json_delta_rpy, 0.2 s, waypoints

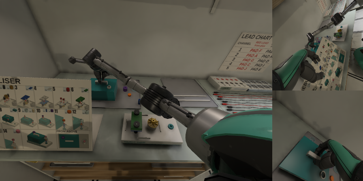R 700 -146 930, 0 1 -100, 87 -49 -1, 11, tips 15 34 124, 24 60 125, 7 60 126, -10 40 64, -21 39 57. L 494 194 1179, -2 0 -100, -31 95 1, 38, tips 15 -20 124, 24 -73 125, 6 -73 125, -10 -40 66, -22 -39 59. Base. Head -31 33. Camera 131 -45 1308, 65 -43 -63, -50 -86 6

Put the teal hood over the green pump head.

{"right": {"position": {"x": -2.7, "y": 0.1, "z": 64.7}, "rotation": {"roll": 0.0, "pitch": 0.0, "yaw": 6.0}, "grip": 0.00, "thumb": {"thumb_x": 2.8, "thumb_y": 25.6, "thumb_z": -10.9}, "index": {"index_x": -2.0, "index_y": -11.9, "index_z": -4.0}, "middle": {"middle_x": -1.5, "middle_y": -12.9, "middle_z": -6.1}, "ring": {"ring_x": 0.1, "ring_y": -0.1, "ring_z": -4.7}, "little": {"little_x": 0.1, "little_y": 0.0, "little_z": -2.7}}, "left": {"position": {"x": -0.1, "y": -0.1, "z": -0.2}, "rotation": {"roll": 0.3, "pitch": -0.3, "yaw": 0.6}, "grip": 0.40, "thumb": {"thumb_x": 0.6, "thumb_y": 0.4, "thumb_z": 0.0}, "index": {"index_x": 0.0, "index_y": 0.1, "index_z": 0.0}, "ring": {"ring_x": 0.0, "ring_y": -0.1, "ring_z": 0.0}, "little": {"little_x": 0.3, "little_y": 0.0, "little_z": -0.7}}, "base": {"forward": 0.1, "left": 0.3, "turn_left": 0.0}}
